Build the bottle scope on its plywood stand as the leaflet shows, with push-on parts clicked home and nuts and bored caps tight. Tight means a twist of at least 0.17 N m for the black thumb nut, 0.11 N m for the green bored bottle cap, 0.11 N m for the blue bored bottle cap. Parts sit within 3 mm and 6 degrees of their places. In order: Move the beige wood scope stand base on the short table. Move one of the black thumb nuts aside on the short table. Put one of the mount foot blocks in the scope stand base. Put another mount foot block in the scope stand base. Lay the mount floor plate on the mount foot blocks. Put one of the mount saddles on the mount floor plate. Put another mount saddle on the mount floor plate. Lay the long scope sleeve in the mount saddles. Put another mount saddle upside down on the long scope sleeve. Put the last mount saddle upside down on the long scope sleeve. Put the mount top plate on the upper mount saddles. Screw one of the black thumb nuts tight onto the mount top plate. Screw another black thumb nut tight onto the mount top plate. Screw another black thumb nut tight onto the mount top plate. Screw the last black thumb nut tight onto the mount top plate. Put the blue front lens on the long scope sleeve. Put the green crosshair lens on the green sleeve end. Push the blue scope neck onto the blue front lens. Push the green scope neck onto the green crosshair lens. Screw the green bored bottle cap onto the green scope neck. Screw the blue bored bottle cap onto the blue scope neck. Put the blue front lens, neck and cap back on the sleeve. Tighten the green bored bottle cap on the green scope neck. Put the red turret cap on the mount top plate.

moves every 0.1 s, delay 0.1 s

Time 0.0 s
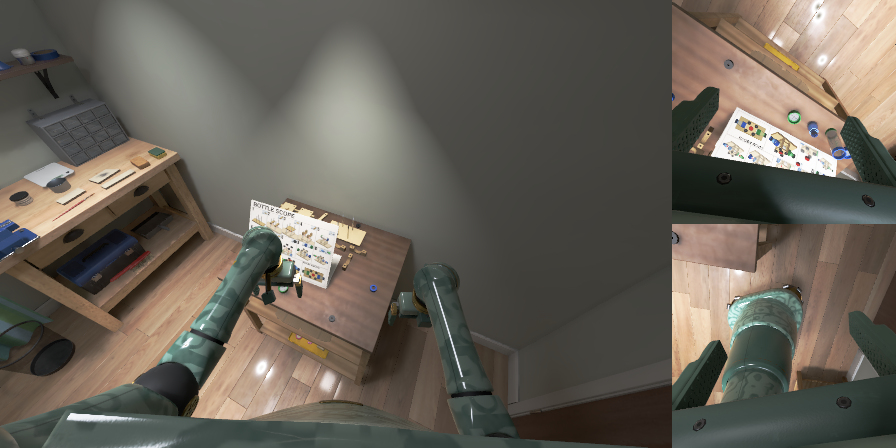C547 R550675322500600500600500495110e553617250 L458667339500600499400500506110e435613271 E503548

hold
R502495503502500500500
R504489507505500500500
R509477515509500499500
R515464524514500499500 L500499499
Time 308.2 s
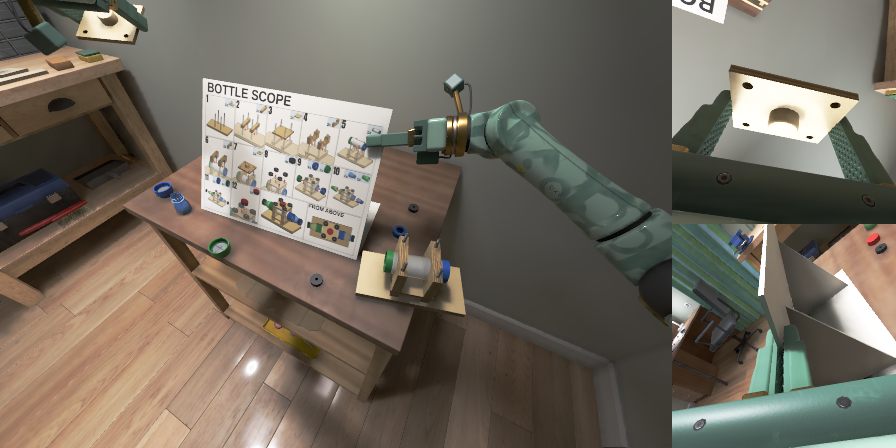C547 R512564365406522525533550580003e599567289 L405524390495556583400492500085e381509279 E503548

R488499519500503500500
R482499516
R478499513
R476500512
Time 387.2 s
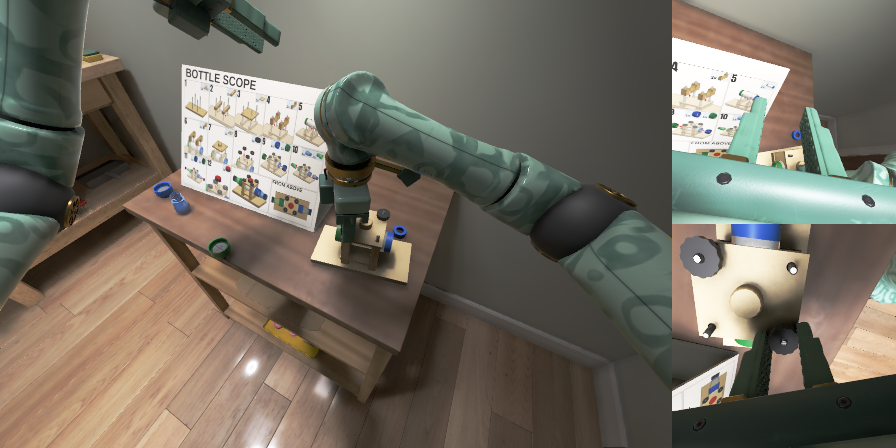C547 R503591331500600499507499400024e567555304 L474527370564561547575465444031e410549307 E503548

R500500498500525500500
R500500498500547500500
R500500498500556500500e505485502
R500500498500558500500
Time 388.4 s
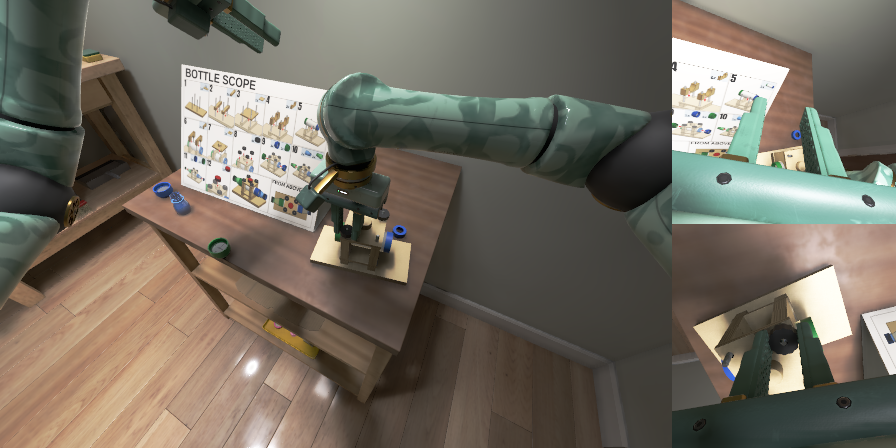C547 R503591331500600501422500562024e571533305 L474527370564561547575465444031e410549307 E503548

R499500499499559501500
R499500499499559501500
R499500499500559500500
R499500499500558500500
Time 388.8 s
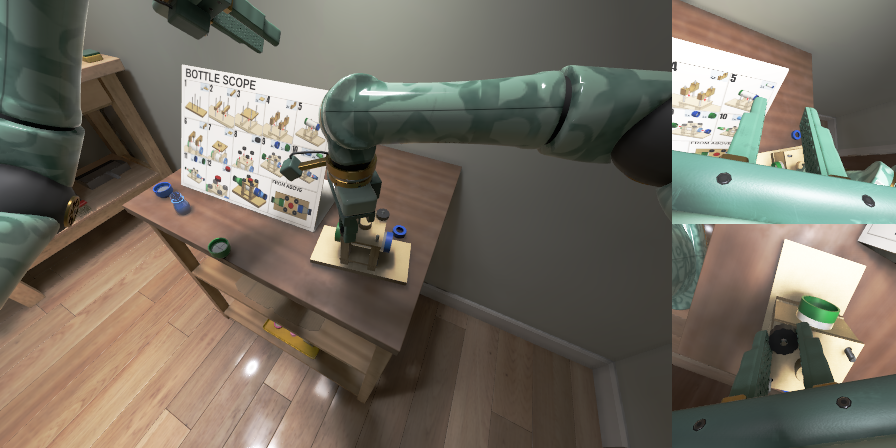C547 R503591331500600501498499600024e569524304 L474527370564561547575465444031e410549307 E503548

R499500499500558501500
R499500499500558501500
R499500499500558500500
R499500499500554500500
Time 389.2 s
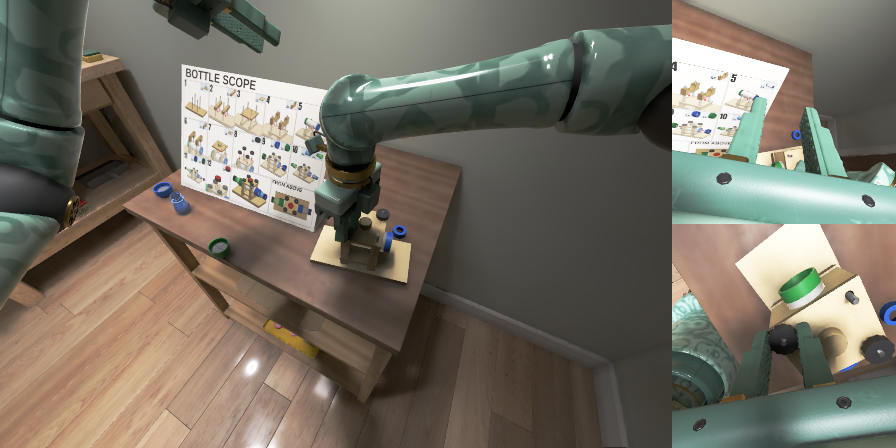C547 R503591331501600500575499566024e567516302 L474527370564561547575465444031e410549307 E503548

R499500499500534500500
hold
hold
hold
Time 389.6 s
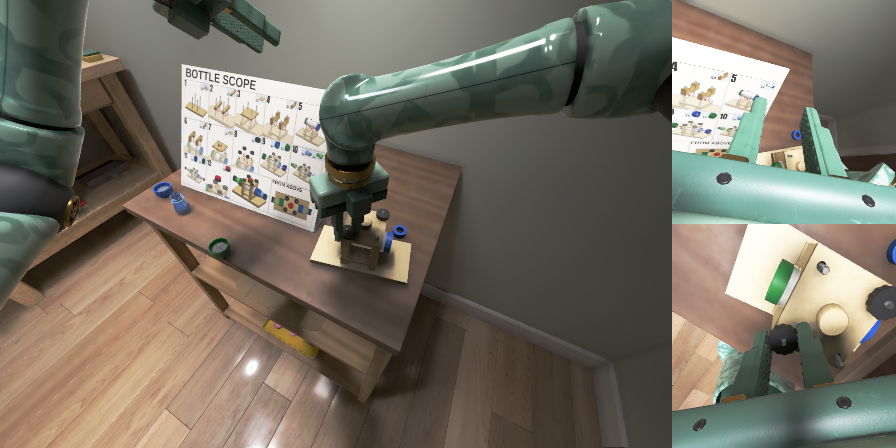C547 R503591330501600500592499540024e565513301 L474527370564561547575465444031e410549307 E503548

R499500500500500500514
R499500500500500500507
hold
hold
R500497499500487500500
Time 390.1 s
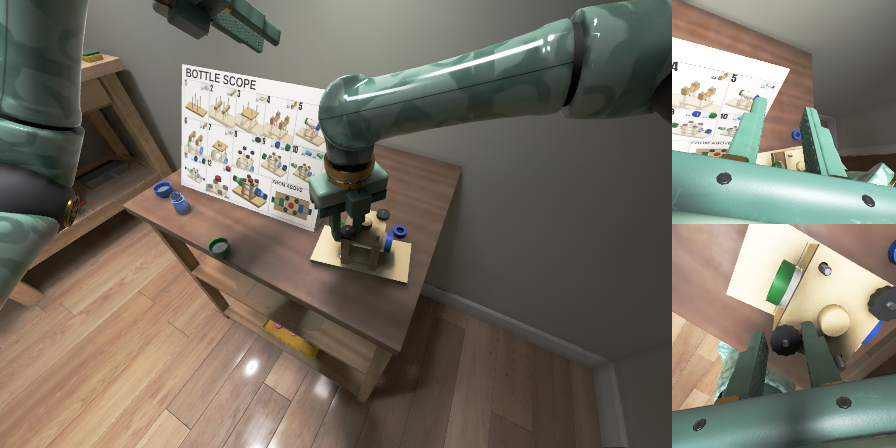C547 R503591331501600500592499540031e565513301 L474527370564561547575465444031e410549307 E503548

R500494499500464500500e505507502
R500494500500448500500
R500495500500443500500
R500497500500442500500
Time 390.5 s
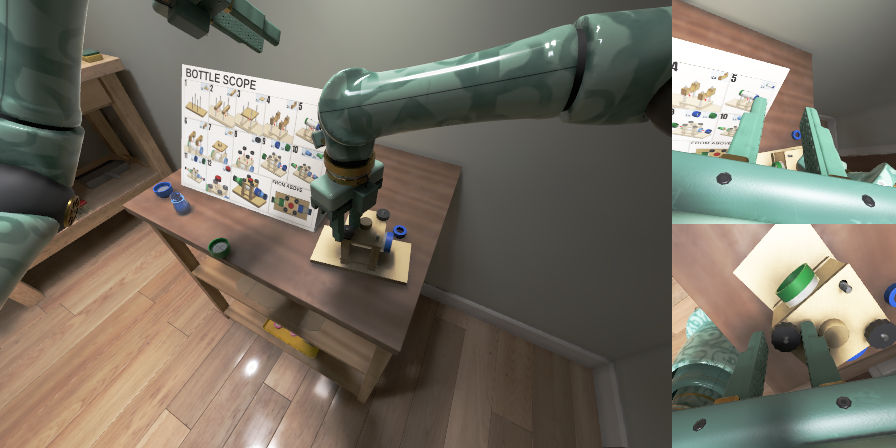C547 R503589331501600500555499584031e568519303 L474527370564561547575465444031e410549307 E503548

R500499499501443500500
R500500499501444500500
R500500499500443500500
R500500500500443500500
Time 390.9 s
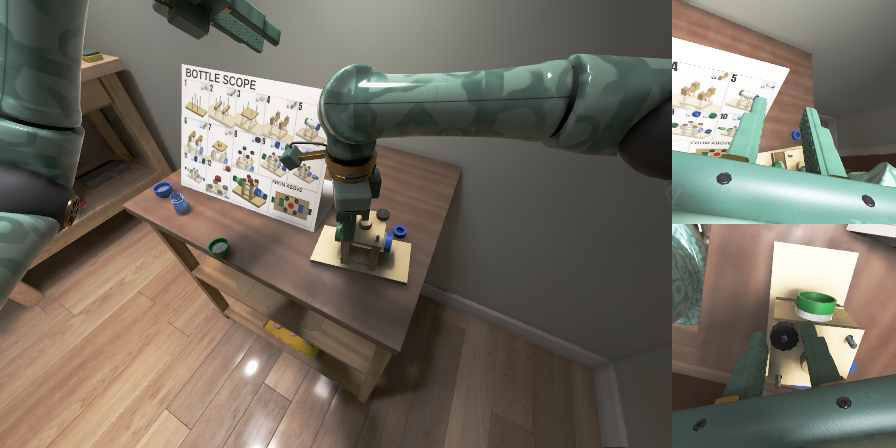C547 R503589330500600501481499598031e570526304 L474527370564561547575465444031e410549307 E503548

R500500500500443500500
R500500499501443499500
R500500499501444499500
R500500499500443500500
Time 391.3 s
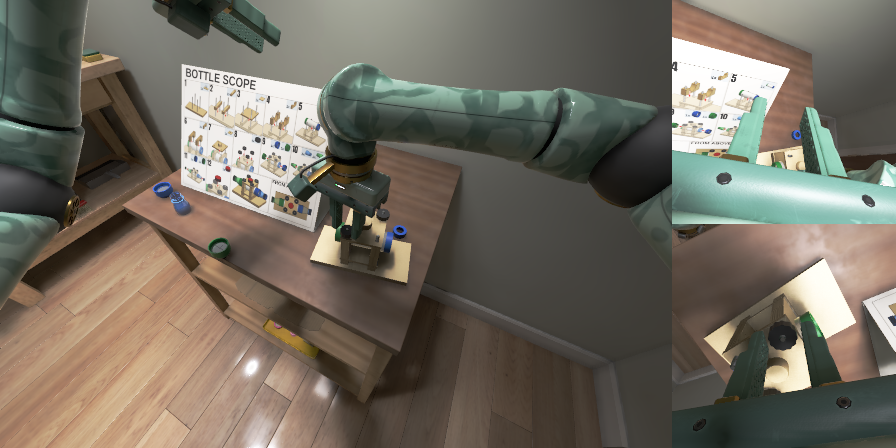C547 R503589331500600500413500549031e571535305 L474527370564561547575465444031e410549307 E503548

R500500499500443500500
R500500499500443500500
R500499499500443500500
R500500499500443500500
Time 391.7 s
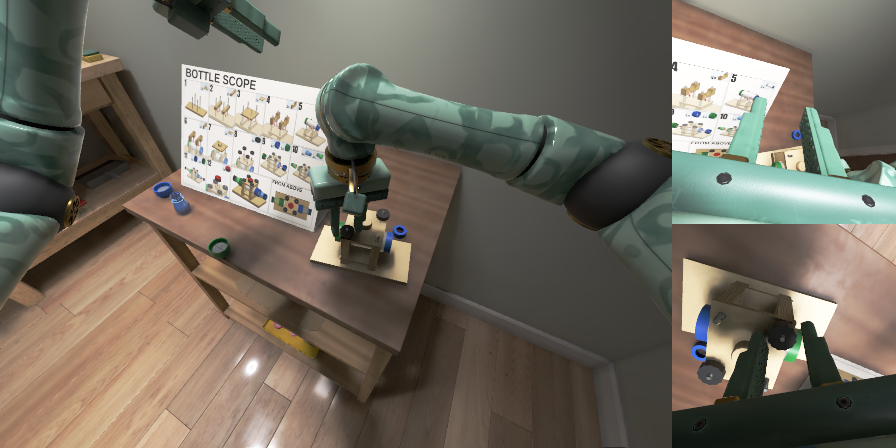C547 R503589330500600499411499455031e570546305 L474527370564561547575465444031e410549307 E503548

R500502500501443500500
R500504500501443500500
R501506499500443500500
R501505499500456500469
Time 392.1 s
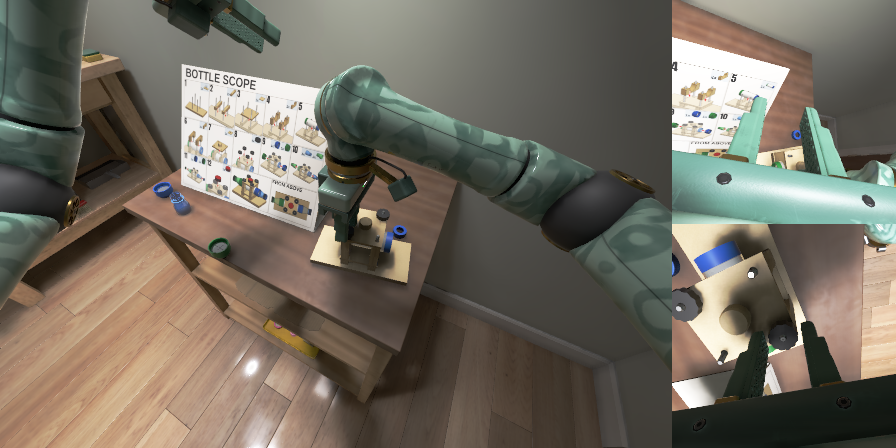C547 R502590331500600499467499406031e568552305 L474527370564561547575465444031e410549307 E503548

R500502499500479500500
hold
hold
R499500499500514499500
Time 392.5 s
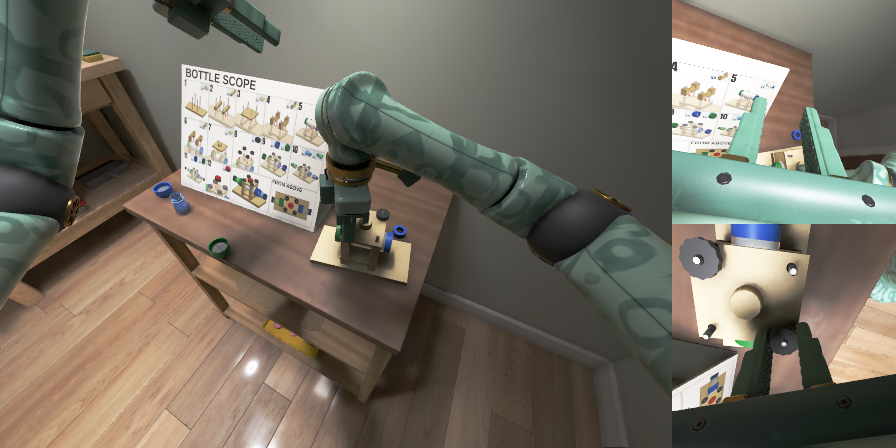C547 R503591331500600499507499400023e567557304 L474527370564561547575465444031e410549307 E503548

R499500499500537500500e503491501
R499500499500552500500
R500500499500557500500
R500500499500557500500
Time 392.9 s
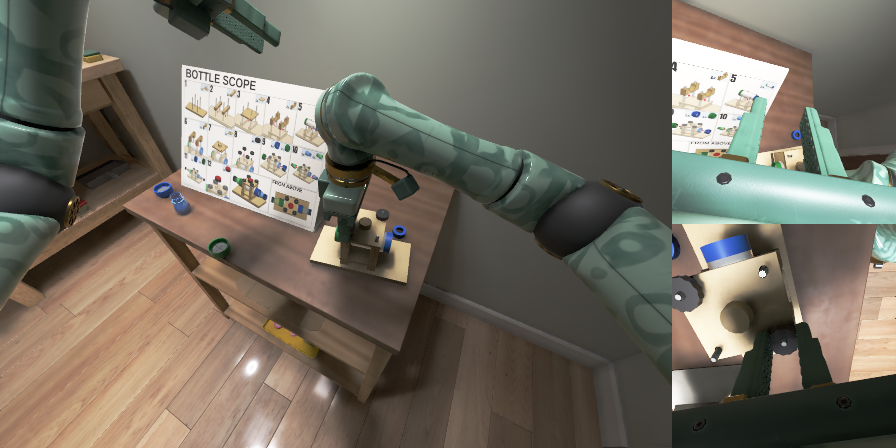C547 R503591331500600499451499413023e569551305 L474527370564561547575465444031e410549307 E503548

R500500499500557500500
R499500499500558500500
R499500499500557500500
R499500499500557501500
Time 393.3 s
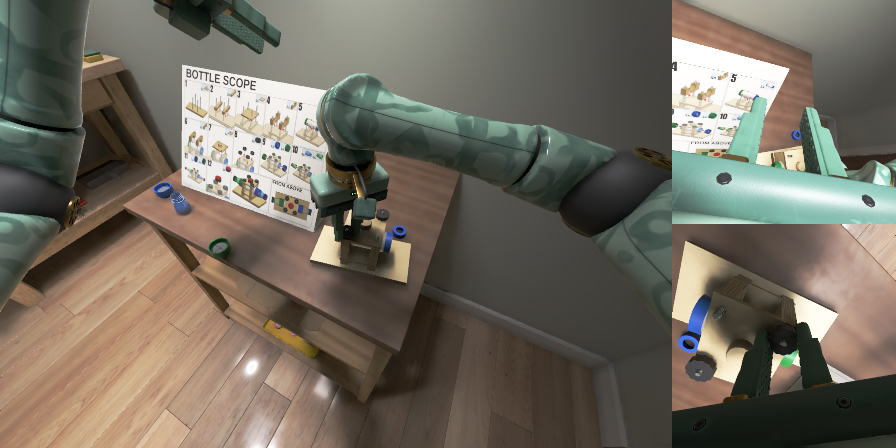C547 R503591331500600500402500482023e570542306 L474527370564561547575465444031e410549307 E503548

R499500499500557501500
R499500499500557501500
R499500499500557500500
R499500499500557500500
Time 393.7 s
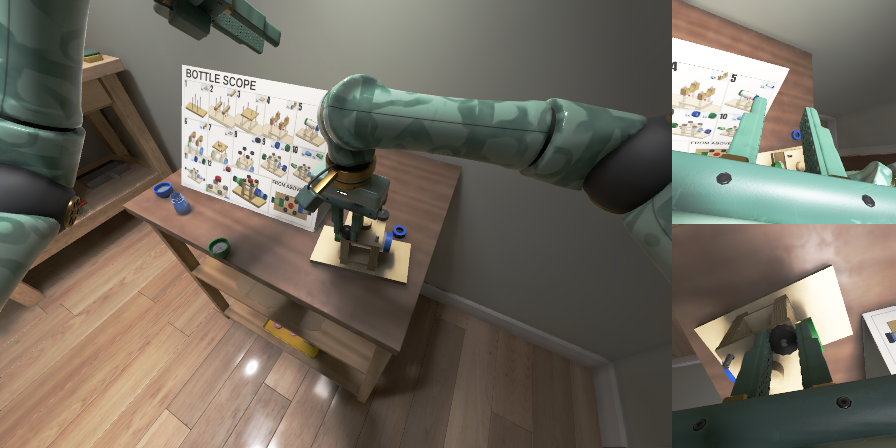C547 R503591331500600500423500564023e571533305 L474527370564561547575465444031e410549307 E503548

R499500499500557501500
R499500499500557501500
R499500499500557500500
R499500499500557500500
